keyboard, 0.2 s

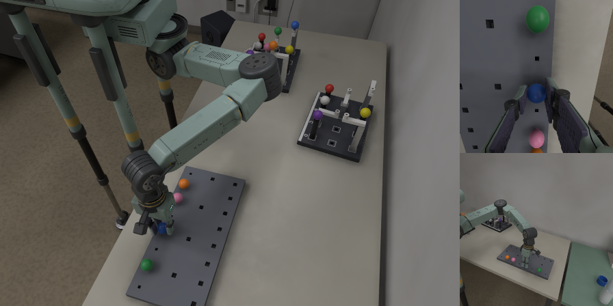R -186 828 421, 0 100 0, -96 0 29, 27. Base. Camera 876, -1 78 63, 100 1 0

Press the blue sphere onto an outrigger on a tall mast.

> d10 r20 w6 x27
